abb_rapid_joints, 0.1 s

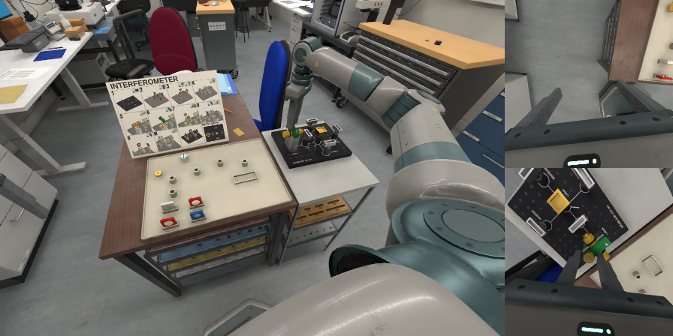R joints 69 61 -57 85 -101 102 -6, 620 -518 872, 1 2 -100, -44 90 1, 39. L joints 84 55 -71 110 92 -104 54, 562 330 937, 0 0 -100, -1 -100 0, 128. Torso joints 614. Camera 124 -40 1338, 58 -34 -74, -50 -86 0
T_ROB_R: MoveAbsJ [69.0,61.3,-57.1,85.0,-100.7,101.8,-6.4], vmax, fine, tool0;
T_ROB_R: g_MoveTo 38.7;
T_ROB_L: MoveAbsJ [84.4,55.4,-71.3,109.6,91.5,-104.2,53.5], vmax, fine, tool0;
T_ROB_L: g_MoveTo 128.0;
Set_torso [614.4];

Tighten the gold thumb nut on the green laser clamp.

T_ROB_R: MoveAbsJ [69.7,61.4,-58.1,84.9,-100.3,101.5,-29.1], vmax, fine, tool0;
